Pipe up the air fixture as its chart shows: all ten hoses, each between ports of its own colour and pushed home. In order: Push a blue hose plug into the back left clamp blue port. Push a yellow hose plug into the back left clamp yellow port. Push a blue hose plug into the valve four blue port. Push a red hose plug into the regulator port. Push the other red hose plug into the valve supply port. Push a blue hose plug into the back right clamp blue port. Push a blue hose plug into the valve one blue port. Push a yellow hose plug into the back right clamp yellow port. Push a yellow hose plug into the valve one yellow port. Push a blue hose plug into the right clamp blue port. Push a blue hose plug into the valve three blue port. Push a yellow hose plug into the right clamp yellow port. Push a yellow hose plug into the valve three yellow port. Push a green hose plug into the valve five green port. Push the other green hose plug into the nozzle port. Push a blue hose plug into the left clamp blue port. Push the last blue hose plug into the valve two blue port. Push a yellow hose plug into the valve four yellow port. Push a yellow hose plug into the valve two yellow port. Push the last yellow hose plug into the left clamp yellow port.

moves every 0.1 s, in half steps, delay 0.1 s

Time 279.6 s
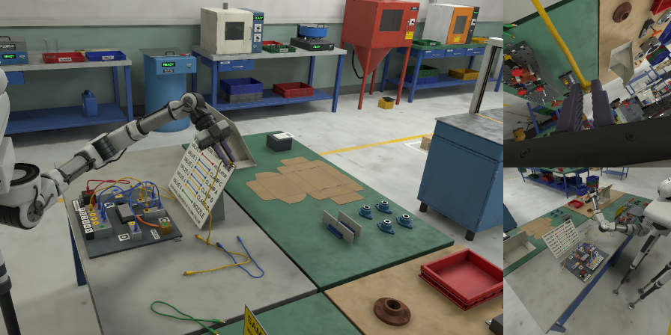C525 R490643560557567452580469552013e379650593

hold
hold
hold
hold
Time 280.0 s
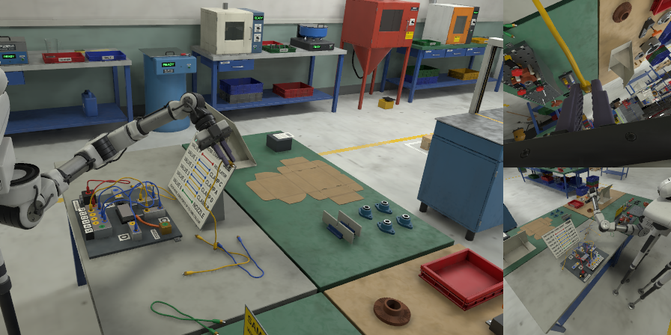C525 R490643560557567452580469552013e379650593

hold
hold
hold
hold
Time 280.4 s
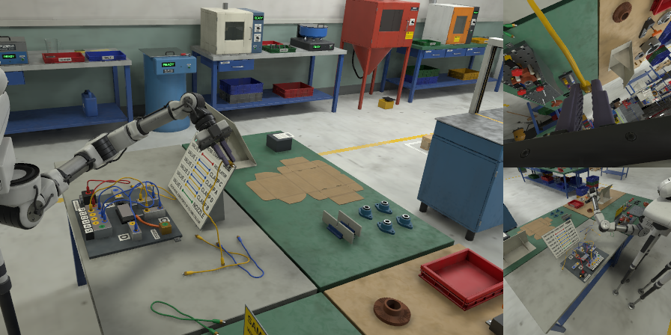C525 R490643560557567452580469552013e379650593

hold
hold
hold
hold
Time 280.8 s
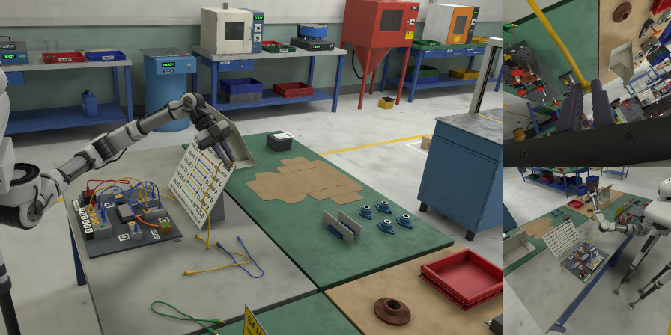C525 R490643560557567452580469552013e379650593

hold
hold
hold
hold
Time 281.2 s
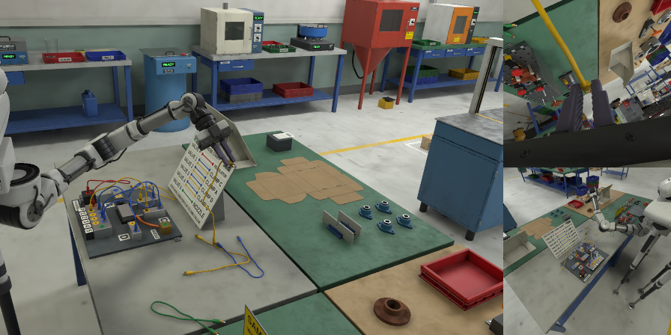C525 R490643560557567452580469552013e379650593

hold
hold
hold
hold
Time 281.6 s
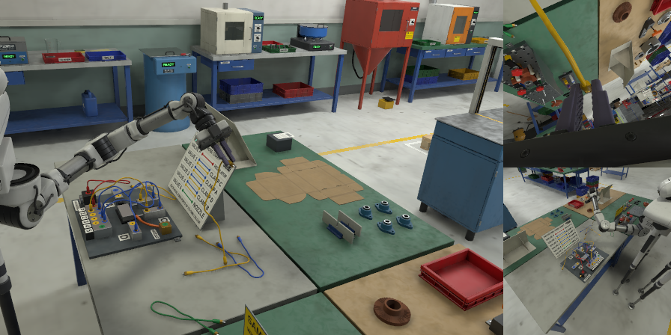C525 R490643560557567452580469552013e379650593

hold
hold
hold
hold
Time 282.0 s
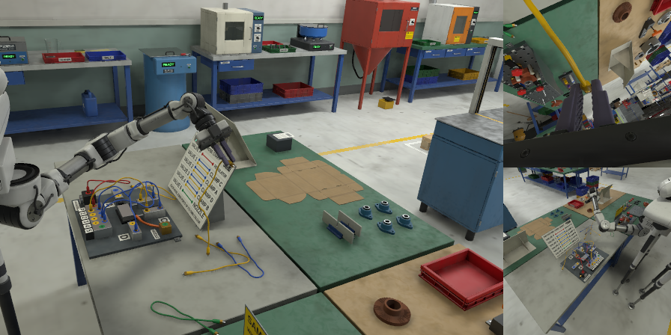C525 R490643560557567452580469552013e379650593

hold
hold
hold
B498500500
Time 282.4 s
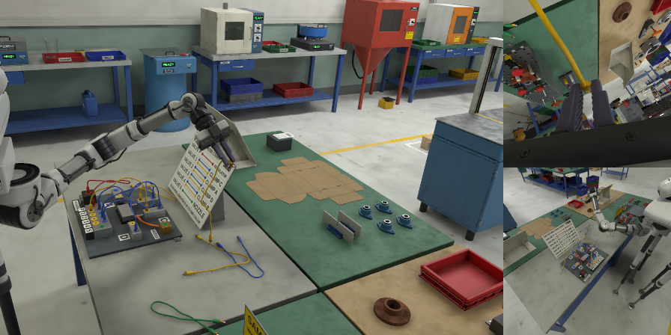C525 R490643560557567452580469552013e379650593

B491498500
B478495500
B463492500
B451489500
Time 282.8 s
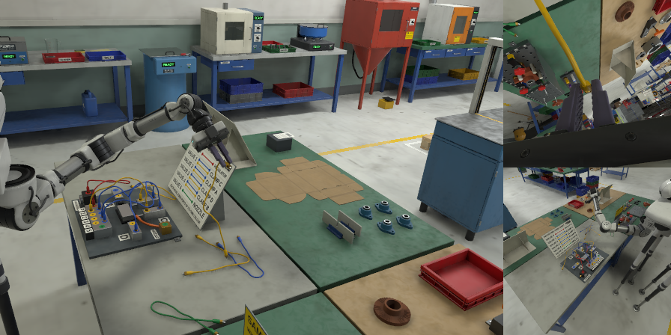C525 R482644555557567452580469552013e372650589

B442487500
B437486501
B436485501
B438486501
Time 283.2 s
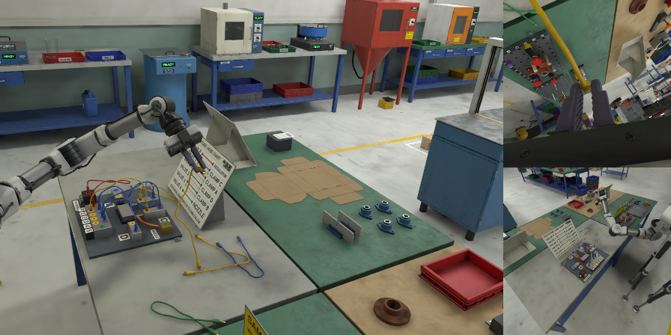C525 R459643540557567452579469552013e351650575

B443487500
B451489500
B463492500
B477495500
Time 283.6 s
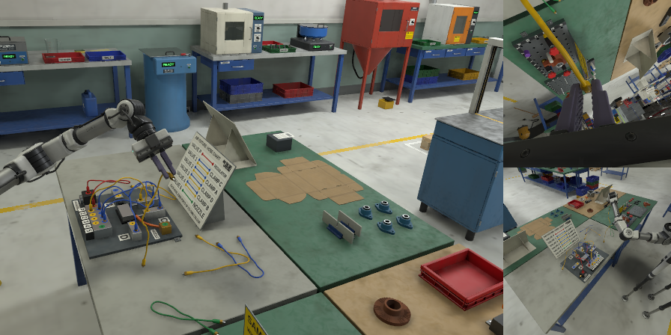C525 R443643530558567453579468552013e334650563

hold
hold
hold
hold
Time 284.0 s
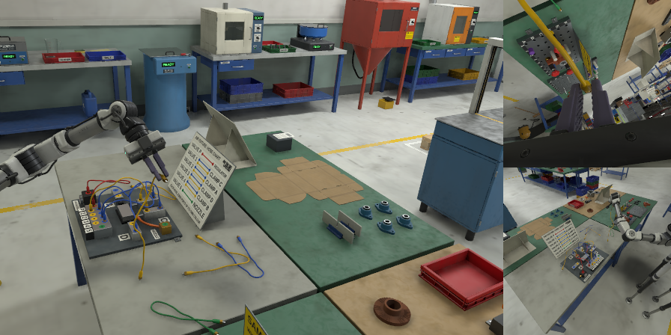C525 R443644530557567452579469552013e332650562

hold
hold
hold
hold
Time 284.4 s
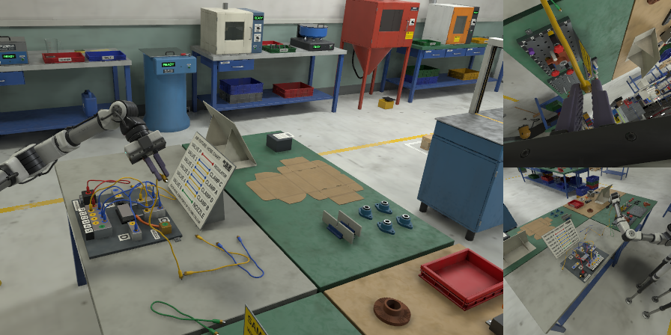C525 R443643529557567452579469552013e332650562

hold
hold
hold
hold
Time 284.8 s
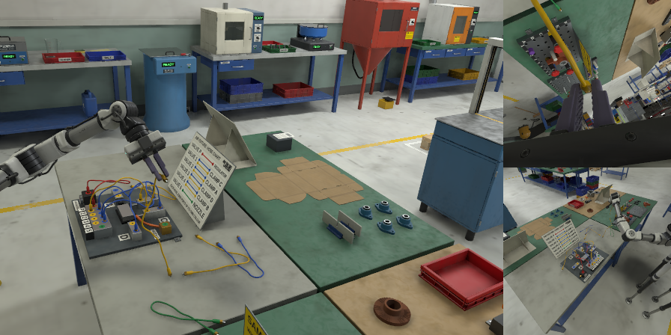C525 R443643529557567452579469552013e332650562

hold
hold
hold
hold
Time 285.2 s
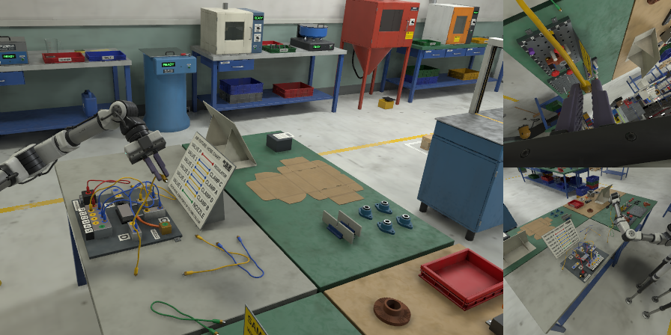C525 R443643529557567452579469552013e332650562

hold
hold
hold
hold
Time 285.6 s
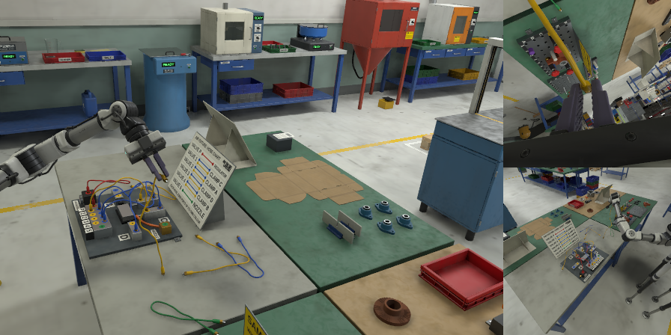C525 R443643529557567452579469552013e332650562

hold
hold
hold
hold
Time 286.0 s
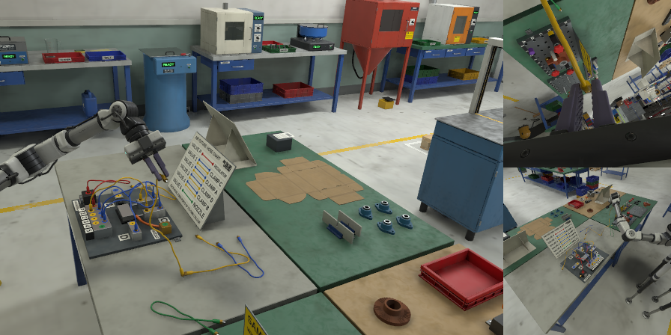C525 R443643529557567452579469552013e332650562

hold
hold
hold
hold
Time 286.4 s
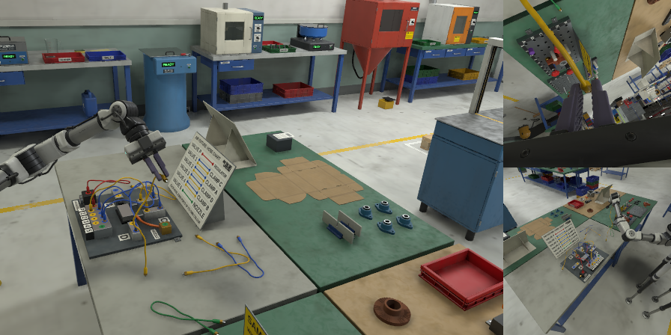C525 R443643529557567452579469552013e332650562

hold
hold
hold
hold
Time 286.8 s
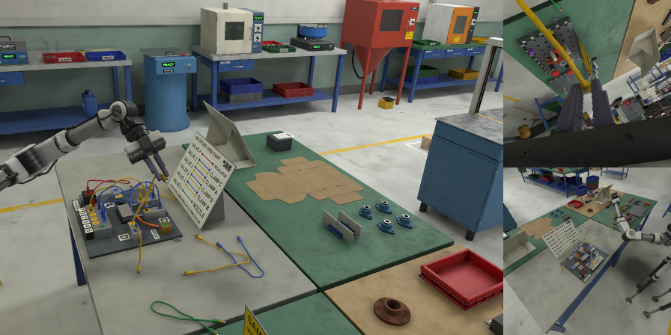C525 R443643529557567452579469552013e332650562

hold
hold
hold
hold
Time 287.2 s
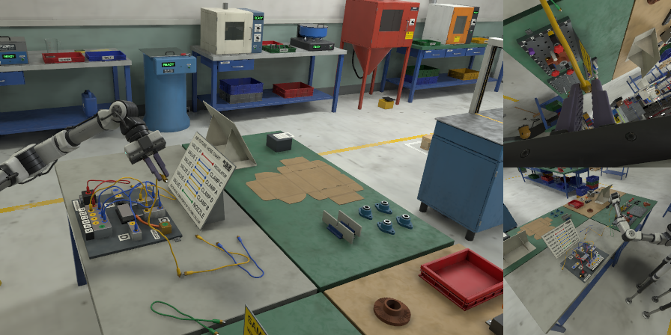C525 R443643529557567452579469552013e332650562

hold
hold
hold
hold
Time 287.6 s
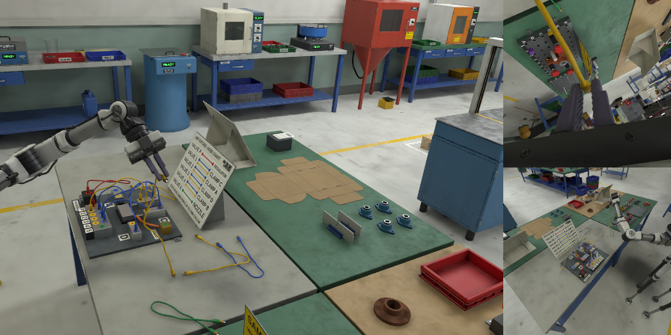C525 R443643529557567452579469552013e332650562

hold
hold
hold
hold
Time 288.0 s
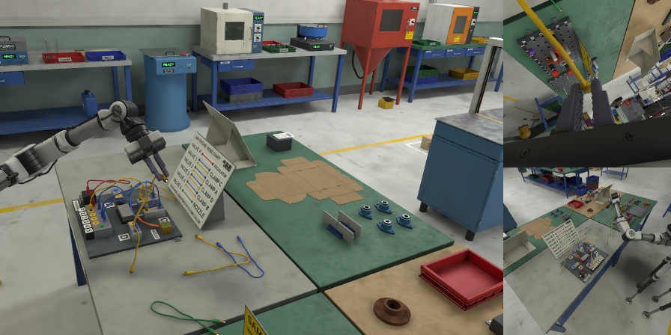C525 R443643529557567452579469552013e332650562

hold
hold
hold
hold
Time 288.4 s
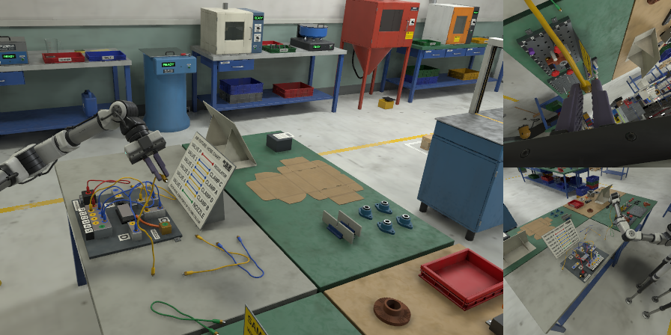C525 R443643529557567452579469552013e332650562

hold
hold
hold
hold
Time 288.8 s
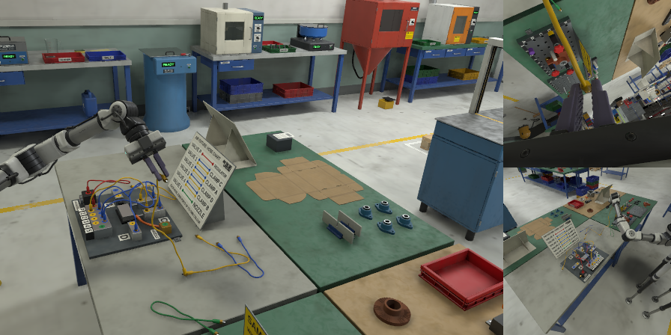C525 R443643529557567452579469552013e332650562

hold
hold
hold
hold
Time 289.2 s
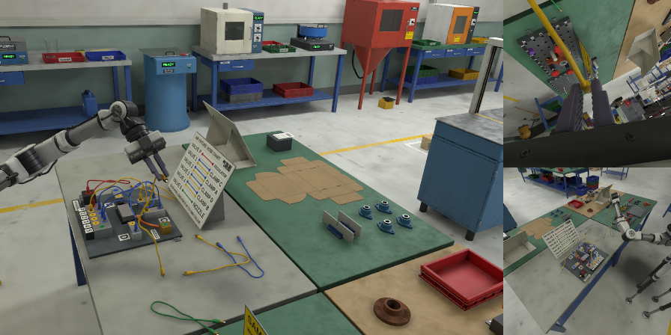C525 R443643529557567452579469552013e332650562

hold
hold
hold
hold
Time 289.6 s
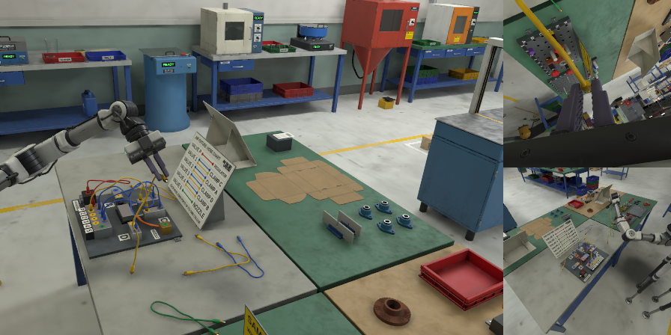C525 R443643529557567452579469552013e332650562

hold
hold
hold
hold
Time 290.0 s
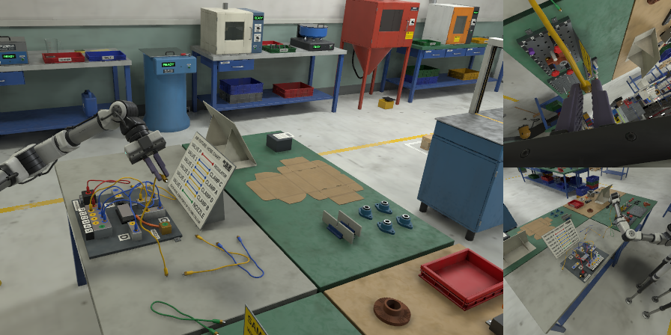C525 R443643529557567452579469552013e332650562

R502500504507502497500
R503500507516502491500
R505500511525504487500
R508500514531506485500
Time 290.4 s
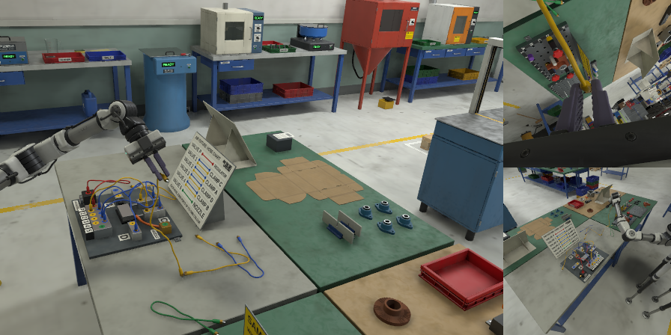C525 R444643531560568458578460548013e331649562

R509500516535510485500
R507502517536510487500
R505502517537510489500
R505500517535510490500
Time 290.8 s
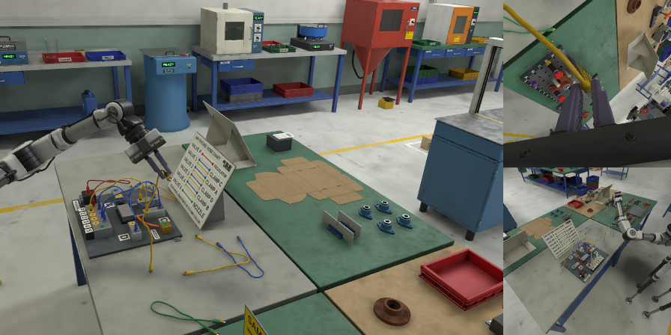C525 R445644534564571471577444530013e330647562

R504498516536510492500e495476498
R504500514536512494500e494474496
R504502514537514495500e496474495
R504502514536514498500
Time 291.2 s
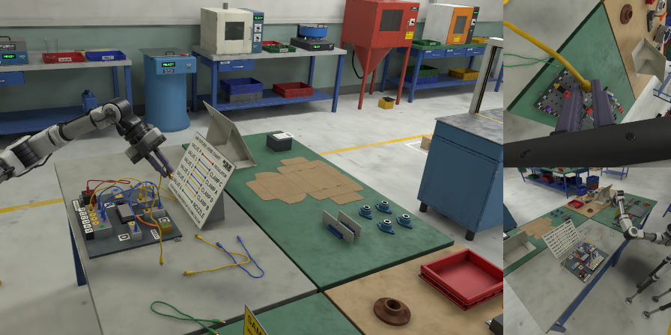C525 R446644537565574485576435505013e329642561

R501500513534514499500
R498502512535516501500
R499500513535518501500
R498500512536518503500
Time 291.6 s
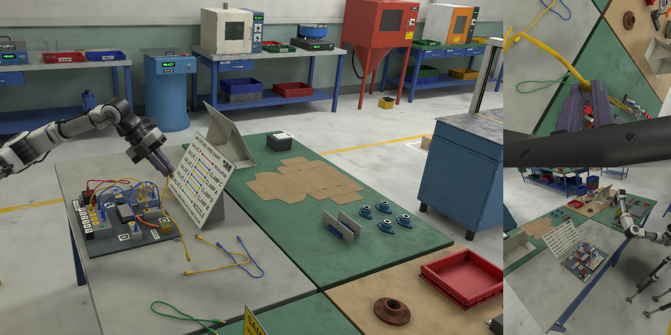C525 R446644540564577496575437480013e330638560

R498502510534518503500
R495504509533518506500e500476494
R496504510532518509500e500474494
R496502510532520509500e501476493
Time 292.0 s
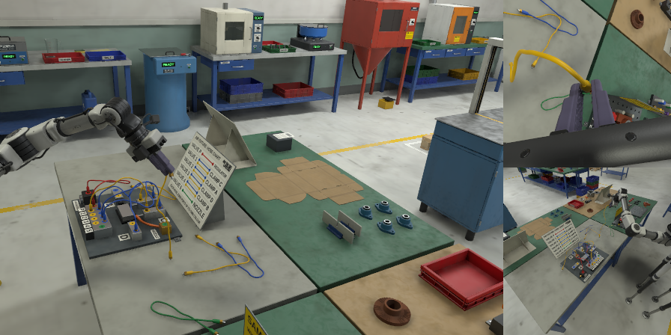C525 R445644542560580506574448457013e330634559

R498504510532522509500e503482492
R497506508531522511500
R497506508529522512500
R496504506529522512500
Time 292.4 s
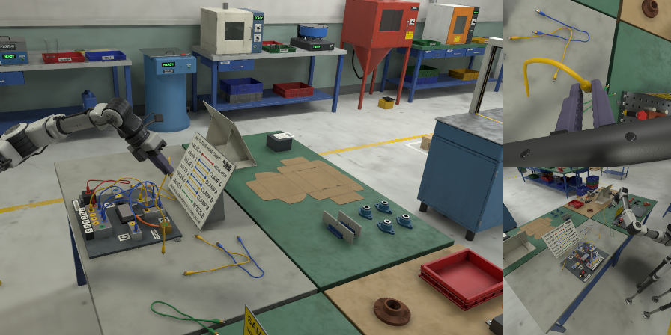C525 R445645544556582513569462439013e331631558

R497506508529522512500
R496504506527524513500
R495504509527524513500
R495502509527524513500
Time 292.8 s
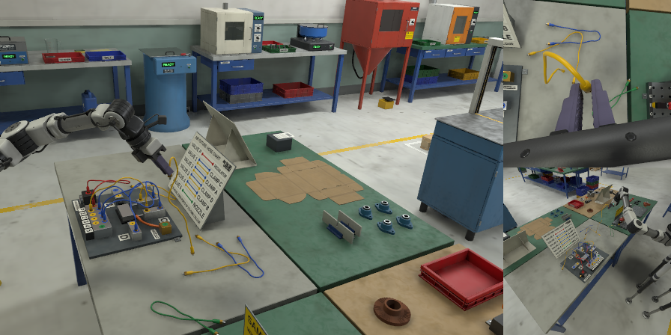C525 R444646545551583521559484421013e332629556

R497502508525526513500e514506496
R497500508525526513500e514510496
R499502507525526513500e507502497
R497500508528526510500
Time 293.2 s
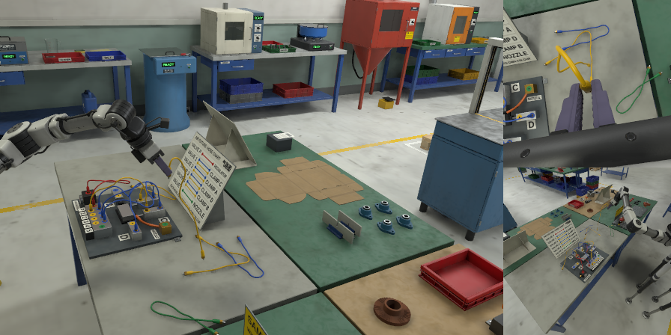C525 R443647547548584526545502411013e334629555

R496498506527526508500
R499498507526526506500
R500498506528526504500e495506504
R500498506528526504500e497518508
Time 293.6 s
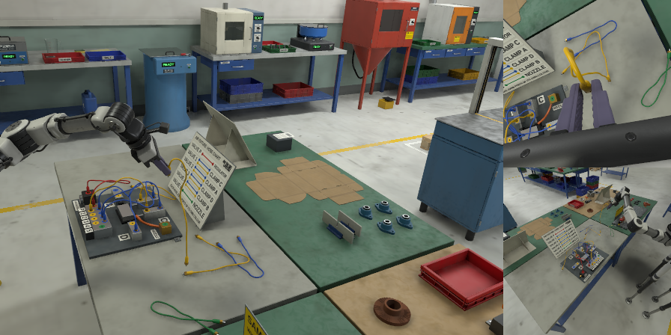C525 R443646548549581533528521406013e333628556

R498498505528526504500e495514509
R498498505530524505500
R498498505532522504500
R499498507532522504500
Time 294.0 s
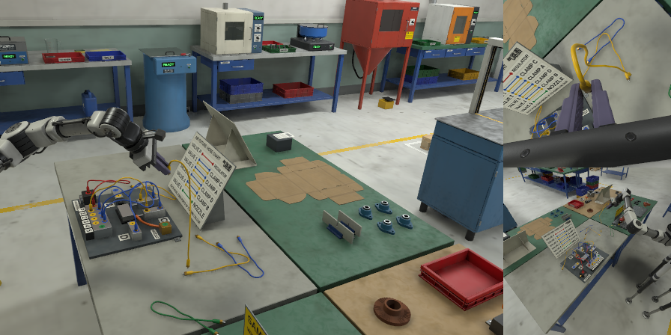C525 R443646549553575540511541410013e331629557

R499496507532522504500e491502504
R498496505533520506500e496514506
R498496505533518506500
R496496506533516506500
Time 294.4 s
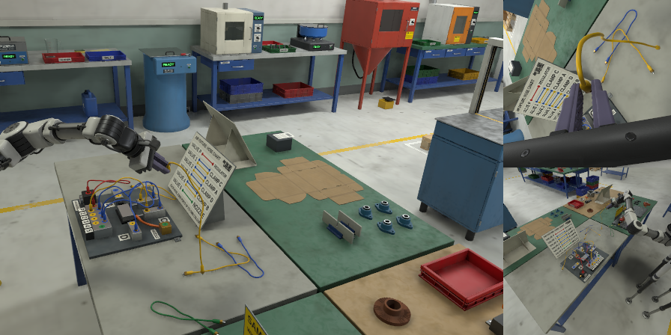C525 R442645550556567548496561421013e330631558

R493496509535512507500
R490498513534508508500e494496500
R485506517523496503500e502514506
R479518522510482498500e505522507
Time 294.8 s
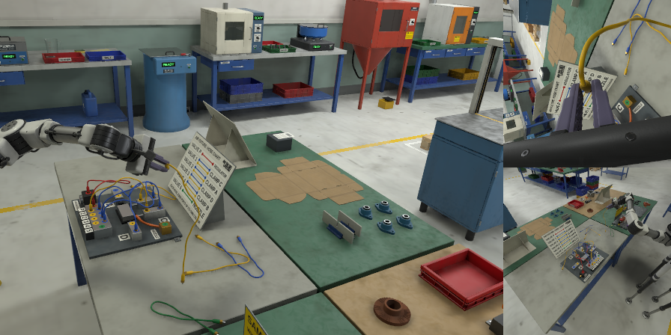C525 R440646553555557561491577436013e328630558

R478530524498474490500
R478542524489470485500
R478548524483470481500
R478552524483470481500e493532514
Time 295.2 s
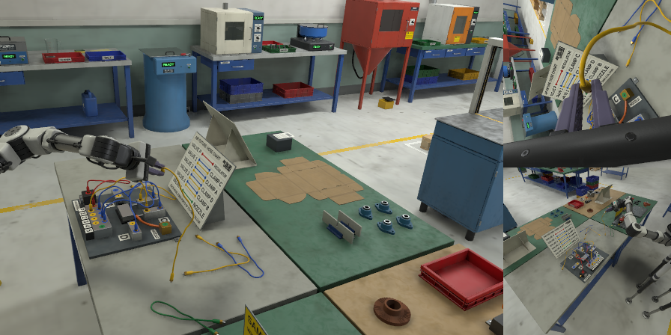C525 R436653557549556567509573432013e328636560

R476554525483472481500e486522512
R475556528483472481500e481524512
R470558532483472479500e478538516
R467560535483472479500e477548518
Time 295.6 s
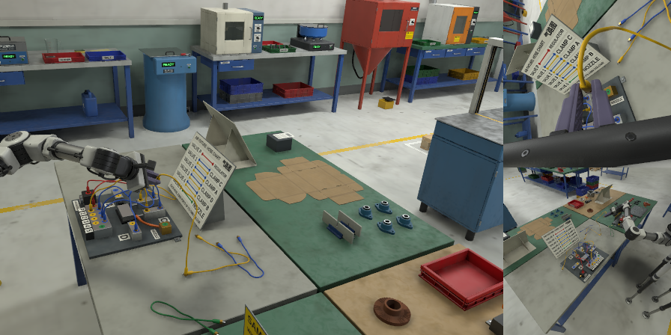C525 R429666564543558569536560428013e325642563

R464560539483472481500e471550519
R461562542482472482500e468552516
R457566548480472482500e461558516
R455568549478472483500e458558513
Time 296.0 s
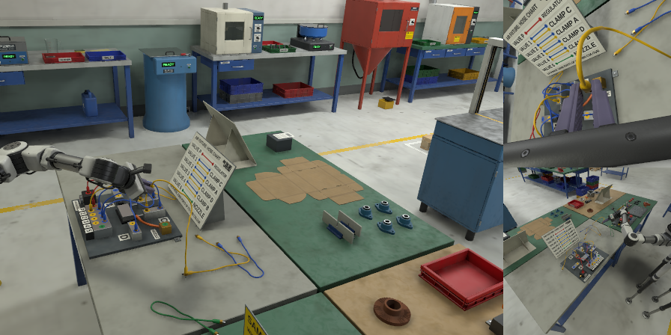C525 R421678573537562569557544430013e318653566

R453570550479472485500e455556512
R452570550479472485500e454558508
R460552545484478487500
R468544533488484492500
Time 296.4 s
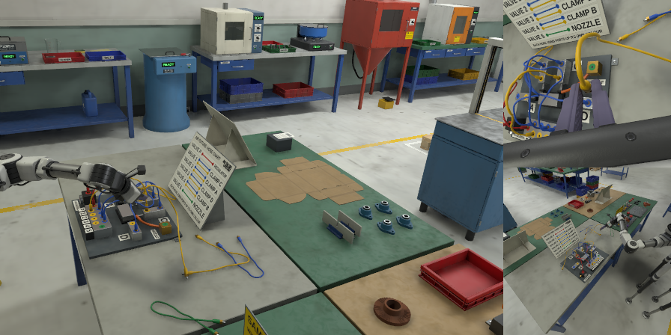C525 R413690581532567567571530436013e309664568

R485522517494492496500
hold
hold
R500498500
